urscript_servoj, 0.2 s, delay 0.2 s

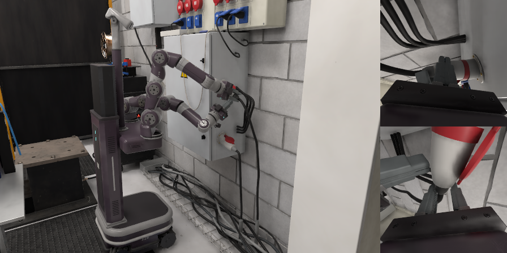R joints 34 9 -11 124 -83 -28 153, 550 -370 986, 89 -4 -46, 46 6 89, 32. L joints -62 75 0 45 48 -87 -78, 545 -316 950, 86 1 52, -25 89 39, 0. Torso joints 476. Camera -475 -1574 1271, 49 83 -28, 86 -51 -2
servoj([0.5896, 0.1562, -0.1862, 2.1709, -1.4420, -0.4924, 2.6649]) # right
rq_move(168) # right
servoj([-1.0906, 1.3017, 0.0014, 0.7891, 0.8461, -1.5213, -1.3577]) # left
rq_move(255) # left
set_torso([0.476])

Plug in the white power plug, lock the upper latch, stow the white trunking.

servoj([0.5775, 0.0967, -0.1669, 2.2374, -1.1485, -0.5078, 2.3534]) # right
rq_move(197) # right
servoj([-1.0932, 1.2867, -0.0007, 0.7972, 0.8480, -1.5197, -1.3654]) # left
rq_move(241) # left
set_torso([0.477])
